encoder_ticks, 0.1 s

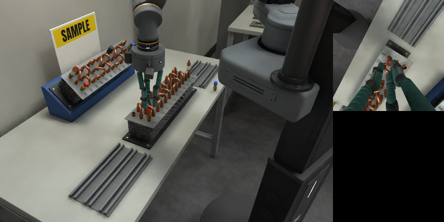R joints 36 -106 52 97 -10 35 51, 330 286 165, 1 2 -100, -17 98 1, 23. Torso joints 873. Base. Camera -292 692 678, 64 -49 -60, -61 -79 0
2457,847,2634,3154,1939,2445,2631,23,873,0,0,2048

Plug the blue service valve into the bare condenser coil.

2515,827,2589,3222,1947,2419,2600,23,873,0,0,2048
